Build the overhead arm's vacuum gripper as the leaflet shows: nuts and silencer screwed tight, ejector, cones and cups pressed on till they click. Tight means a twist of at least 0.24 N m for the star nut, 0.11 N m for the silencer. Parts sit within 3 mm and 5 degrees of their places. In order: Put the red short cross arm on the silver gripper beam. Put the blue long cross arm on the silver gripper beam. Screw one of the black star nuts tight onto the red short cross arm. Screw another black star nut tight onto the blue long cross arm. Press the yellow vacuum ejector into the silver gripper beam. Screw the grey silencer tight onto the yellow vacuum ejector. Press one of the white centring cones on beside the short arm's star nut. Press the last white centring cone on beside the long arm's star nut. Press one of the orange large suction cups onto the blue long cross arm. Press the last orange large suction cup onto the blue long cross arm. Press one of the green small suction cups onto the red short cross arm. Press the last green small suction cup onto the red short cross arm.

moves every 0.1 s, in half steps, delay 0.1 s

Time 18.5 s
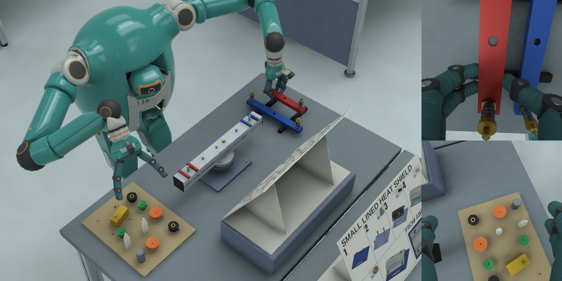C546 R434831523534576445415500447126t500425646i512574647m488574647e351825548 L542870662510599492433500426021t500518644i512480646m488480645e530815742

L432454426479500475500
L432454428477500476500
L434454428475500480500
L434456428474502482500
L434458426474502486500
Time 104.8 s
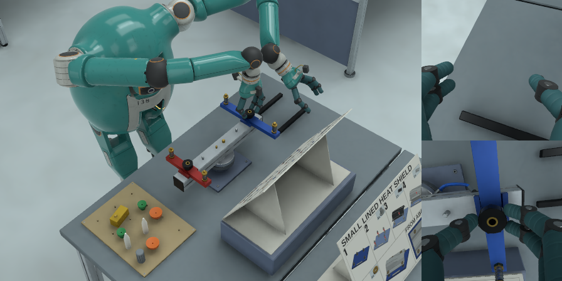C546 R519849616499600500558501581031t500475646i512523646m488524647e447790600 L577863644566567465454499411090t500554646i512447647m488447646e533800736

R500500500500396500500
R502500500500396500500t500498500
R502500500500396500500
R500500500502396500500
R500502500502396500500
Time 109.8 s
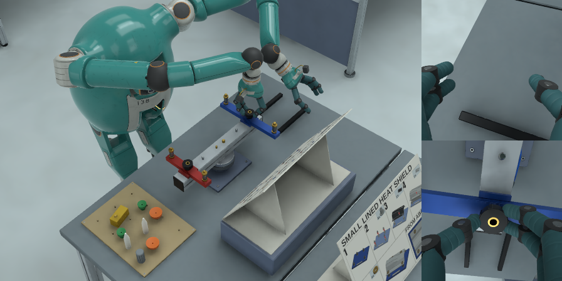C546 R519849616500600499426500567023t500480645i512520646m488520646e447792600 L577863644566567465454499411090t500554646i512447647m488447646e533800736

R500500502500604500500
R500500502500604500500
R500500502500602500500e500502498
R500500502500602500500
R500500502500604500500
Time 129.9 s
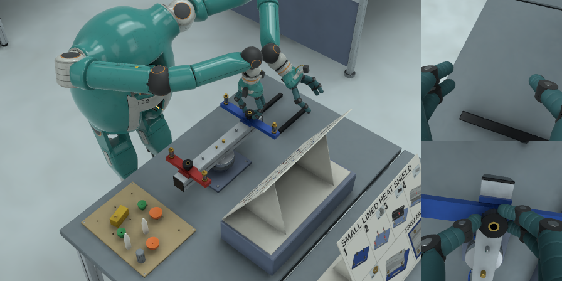C546 R519850618500600499584499446021t500481644i512515645m488523647e447796598 L577863645566567465454499411090t500554646i512447647m488447646e533801736

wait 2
Rt500528487i500484493m500472489
Rt500510497i500494498m500490498
Rt500499500i500501500m500501500
Rt500498500i500502500m500502500
Rt500497500i500502500m500503500
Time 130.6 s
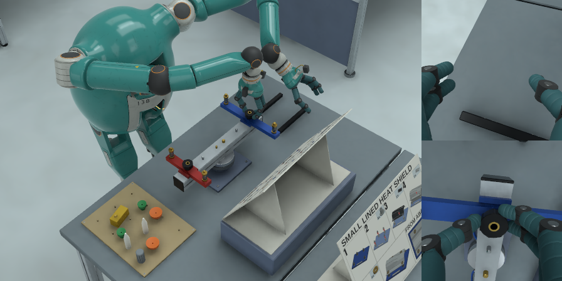C546 R519850618500600499583500445025t500479645i512518646m488525647e447796598 L577863645566567465454499411090t500554646i512447647m488447646e533800736

Rt500497499i500502499m500504499
Rt500495500i500508500m500503500
Rt500494500i500509499m500501499
Rt500496501i500509500m500499500
R500500500i500503500
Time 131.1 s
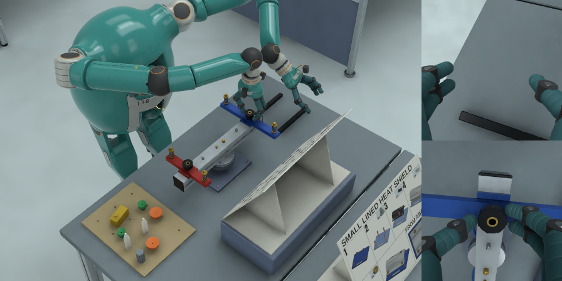C546 R519850617499600499583500444038t500472645i512527646m488528646e447796598 L577863644566567465454499411090t500554646i512447647m488447646e533801736

hold
Ri500498500
hold
hold
R500482500t500496500i500504500m500505500
R498464498500500498500
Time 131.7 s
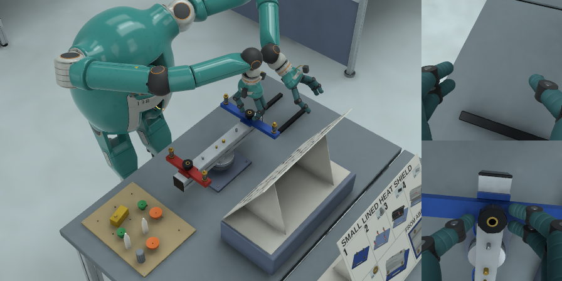C546 R519848617499600499583500444040t500470645i512528646m488527646e447795598 L577863644566567465454499411090t500554646i512447647m488447646e533801736

R480460485499500492500
R462468472498498486500
R447476458497498481500
R436482452495500477500
R429484449494500475500
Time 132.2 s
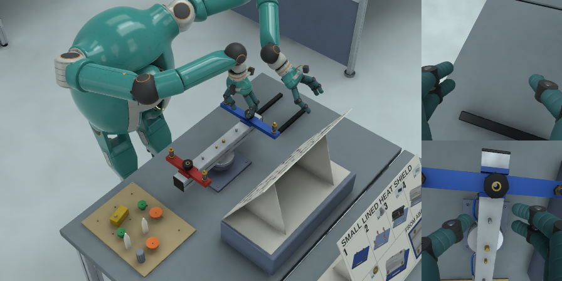C546 R508840608514599496582486444047t500467645i512532646m488532646e434790576 L577863644566567465454499411090t500554646i512447647m488447646e533800736

R421486446492498475500
R417486444490496474500
R416486441488498474500
R414486441486498474500
R414486439485498478500
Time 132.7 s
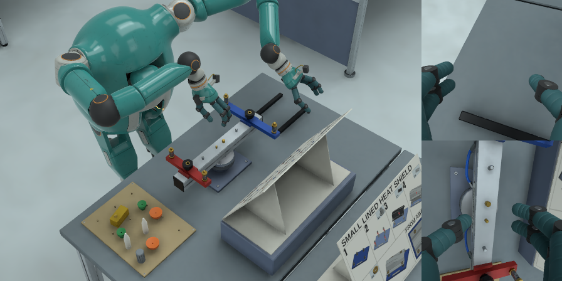C546 R486836592540591486575459449047t500467645i512532646m488532646e405788554 L577863644566567465454499411090t500554646i512447647m488447646e533800736

R416486439484500484500
R418486440485500492500
R418488440486502500500
R420488440487502504500
R422494440489502508500
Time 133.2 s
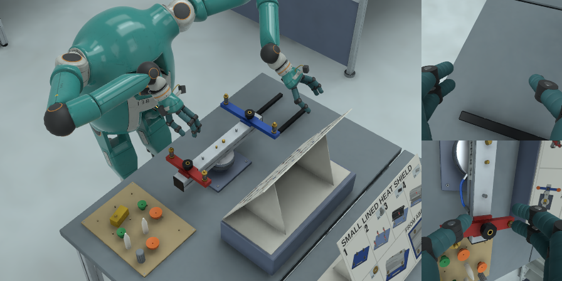C546 R463832575546585474572447455047t500467645i512532646m488532646e375786547 L577863644566567465454499411090t500554646i512447647m488447646e533800736

R424516441494502513500
R427538443499502518500
R433552444503500521500
R435556446507500523500e440510508
R433556446508500525500e448504511
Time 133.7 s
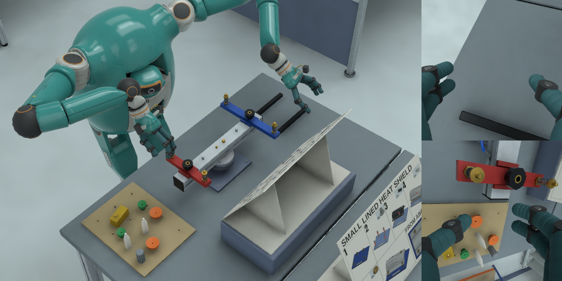C546 R443843559532591474579459455047t500467645i512532646m488532646e355788548 L577863644566567465454499411090t500554646i512447647m488447646e533800736

R433556446511500524500
R433556446513500522500
R433558444513500520500
R435556444516500518500
R435556446518498519500
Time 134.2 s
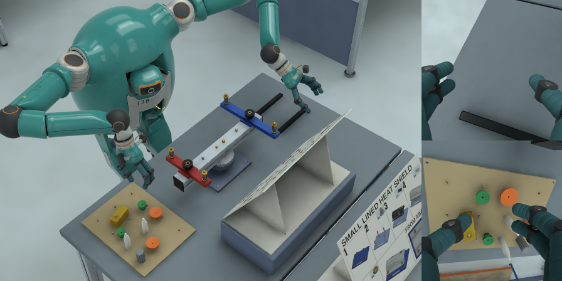C546 R424858544512598486586482452047t500467645i512532646m488532646e343792551 L577863644566567465454499411090t500554646i512447647m488447646e533800736

R435554448518498517500
R442550453518498515500
R458542466512500512500
R477534480505500507500
R491518491502500502500
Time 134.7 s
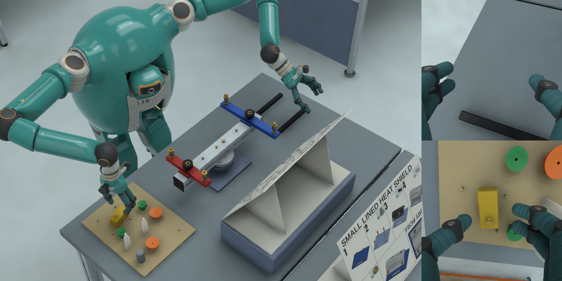C546 R410871533501600500587499452047t500467645i512532646m488532646e339795551 L577863644566567465454499411090t500554646i512447647m488447646e533800736

R498504498
hold
hold
R498516502t500503500i500497500m500497500
R497532504500498502500t500507498i500495499m500495499
R497534504t500503500i500497500m500497500
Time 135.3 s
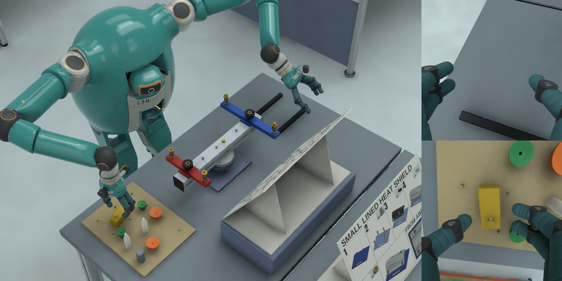C546 R409874533500600500587500452045t500468645i512531646m488531646e340797551 L577863644566567465454499411090t500554646i512447647m488447646e533800736

R500528502t500508498i500494499m500494499
R500526502t500516495i500488497m500487497
R500522500t500498501i500501501m500501501e507502497
R500514500m500504501
Rt500490503i500506502m500507502
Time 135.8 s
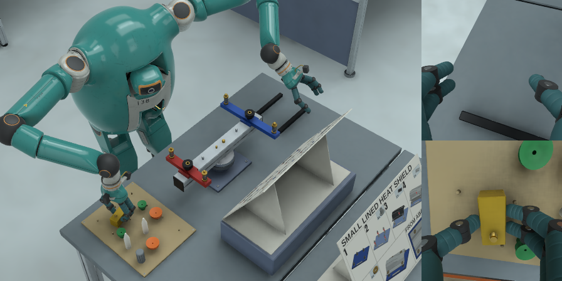C546 R409881534499600500588500452030t500477644i512524645m488524646e341799550 L577863644566567465454499411090t500554646i512447647m488447646e533801736

R500500500t500495501m500503501
Rt500504500i500496500m500496500
Ri500495500
Ri500495500m500494500
Rt500505500i500495500m500495500
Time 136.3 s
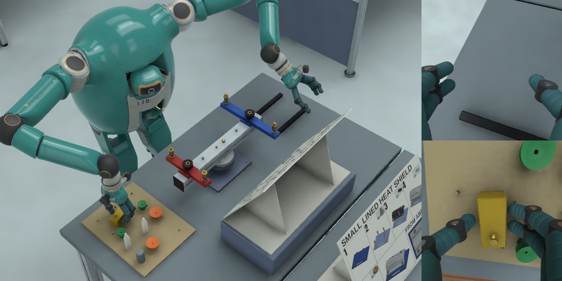C546 R409882534500600500588500452034t500474645i512525647m488525647e341798550 L577863644566567465454499411090t500554646i512447647m488447646e533800736

Rt500505500i500495500m500495500
Rt500505500i500495500m500494500
Rt500501500i500499500m500499500
Rt500515495i500489496m500488496
Rt500528486i500478491m500477490
Rt500538477i500470485m500469485
Rt500536478i500470486
